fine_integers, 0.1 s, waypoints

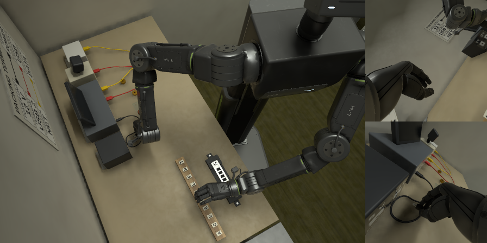R 1 -518 46, 3 -13 -99, -97 -23 0, 6, tips 12 29 104, 21 47 106, 6 49 105, -9 36 47, -18 35 42. L 333 -311 145, 17 -73 -66, 12 68 -73, 9, tips 13 -28 105, 18 -50 106, 3 -50 106, -10 -51 102, -23 -52 92. Base. Camera 501 -409 1198, -41 7 -91, 16 99 1
65,-51827,4552,23999,-18922,1517,599,1236,2933,10400,2093,4677,10575,592,4908,10507,-862,3628,4682,-1809,3506,4241,33279,-31132,14501,564,26857,-11823,922,1263,-2843,10467,1766,-5004,10582,343,-5045,10555,-1049,-5051,10236,-2336,-5183,9196,0,0,0

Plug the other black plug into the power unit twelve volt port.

416,-53618,4491,24084,-19200,1786,0,1836,5134,9500,1737,3442,10053,483,3932,10030,-875,3654,4673,-1770,3506,4232,33298,-31081,14495,563,26856,-11825,903,1277,-2844,10471,1764,-4998,10582,342,-5038,10552,-1051,-5044,10238,-2330,-5179,9198,8,3,0
